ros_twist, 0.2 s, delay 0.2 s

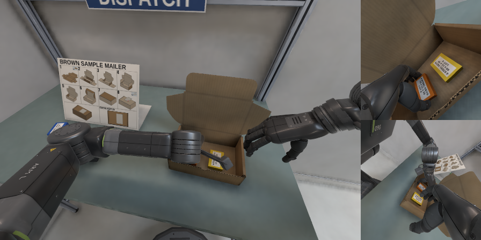R 298 -238 160, 0 0 -100, 26 97 0, 76, tips 15 1 125, 21 92 126, 4 92 126, -13 93 122, -27 94 107. L 387 -54 22, 5 11 -99, -91 41 0, 69, tips 15 -8 124, 20 -93 128, 4 -90 125, -12 -90 122, -27 -91 108. Base. Head -1 42. Camera 100 -4 492, 71 -1 -71, -1 -100 0

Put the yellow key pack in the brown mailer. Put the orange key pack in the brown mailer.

right_twist: {linear: {x: 0.000, y: 0.000, z: 0.000}, angular: {x: 0.00, y: 0.00, z: 0.00}}
right_gripper: {position: 0.077}
right_thumb: {thumb_x: 0.000, thumb_y: 0.000, thumb_z: 0.000}
right_index: {index_x: 0.000, index_y: 0.000, index_z: 0.000}
right_middle: {middle_x: 0.000, middle_y: 0.000, middle_z: 0.000}
right_ring: {ring_x: 0.000, ring_y: 0.000, ring_z: 0.000}
right_little: {little_x: 0.000, little_y: 0.000, little_z: 0.000}
left_twist: {linear: {x: 0.000, y: 0.000, z: 0.000}, angular: {x: 0.00, y: 0.00, z: 0.00}}
left_gripper: {position: 0.074}
left_thumb: {thumb_x: 0.000, thumb_y: 0.011, thumb_z: 0.000}
left_index: {index_x: 0.000, index_y: 0.000, index_z: 0.000}
left_middle: {middle_x: 0.000, middle_y: -0.019, middle_z: 0.000}
left_ring: {ring_x: 0.000, ring_y: -0.005, ring_z: 0.000}
left_little: {little_x: 0.000, little_y: -0.006, little_z: -0.002}
cmd_vel: {linear: {x: 0.000, y: 0.000}, angular: {z: 0.00}}
head: {pan: 0.00, tilt: 0.00}
